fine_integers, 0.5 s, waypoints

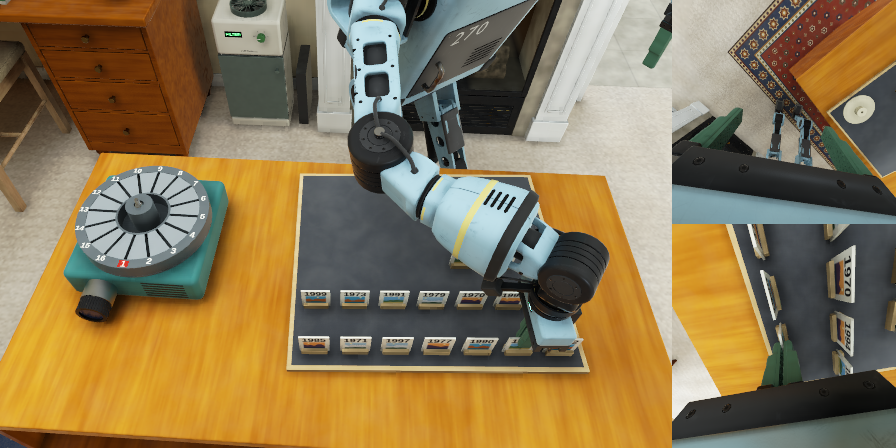R 619 -360 61, 1 0 -100, -83 56 -1, 2. L 407 145 284, 0 0 -100, 0 -100 0, 110. Base. Camera 736 -804 818, -50 34 -80, 56 83 0
61901,-35966,6102,-14747,27692,-84,192,40749,14493,28388,31410,22,-5,11000,0,0,0

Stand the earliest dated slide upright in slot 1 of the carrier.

61055,-36264,10280,-14792,27702,-4,7,40728,14509,28397,31409,22,-1,11000,-12,-12,0
